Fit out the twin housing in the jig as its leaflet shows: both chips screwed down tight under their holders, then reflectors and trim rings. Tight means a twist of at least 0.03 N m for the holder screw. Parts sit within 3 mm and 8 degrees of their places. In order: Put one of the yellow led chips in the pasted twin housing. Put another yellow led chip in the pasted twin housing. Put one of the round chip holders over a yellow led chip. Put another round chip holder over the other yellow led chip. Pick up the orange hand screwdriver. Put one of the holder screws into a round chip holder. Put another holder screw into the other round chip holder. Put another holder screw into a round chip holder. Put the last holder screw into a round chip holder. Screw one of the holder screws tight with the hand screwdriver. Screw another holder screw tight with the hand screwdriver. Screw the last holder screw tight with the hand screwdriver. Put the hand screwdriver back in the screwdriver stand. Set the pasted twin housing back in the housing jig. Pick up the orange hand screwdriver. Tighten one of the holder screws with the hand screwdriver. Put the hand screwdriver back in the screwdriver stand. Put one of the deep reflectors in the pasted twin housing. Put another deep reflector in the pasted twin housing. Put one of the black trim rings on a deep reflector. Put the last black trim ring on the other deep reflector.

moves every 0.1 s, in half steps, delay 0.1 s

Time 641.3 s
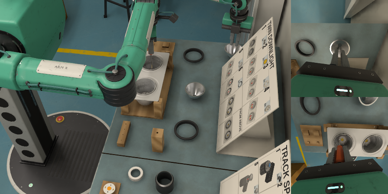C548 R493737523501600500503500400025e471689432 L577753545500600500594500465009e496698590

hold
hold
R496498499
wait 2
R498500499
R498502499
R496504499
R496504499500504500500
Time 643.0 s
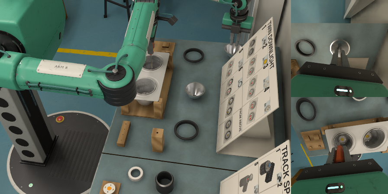C548 R493737523501600500484500401025e471689433 L577753545500600500594500465009e496698590

R499502497501516503500
R499502497501516503500
R496502499500518500500
R496502499500518500500
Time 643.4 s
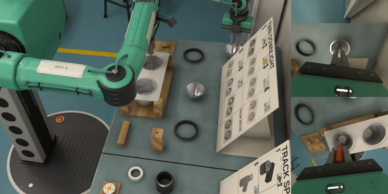C548 R494737522500600500473500404025e471689433 L577753545500600500594500465009e496698590

R496502499500516500500
R496502499500516500500
R496502499500516500500
R498502499499516502500
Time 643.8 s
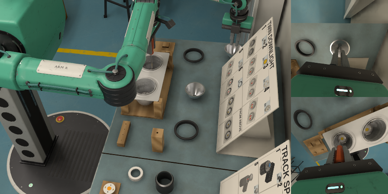C548 R493737522501600500461500408025e471689433 L577753545500600500594500465009e496698590

R498502499499518502500
R496502499500518500500
R496504499500516500500
R496502499500516500500
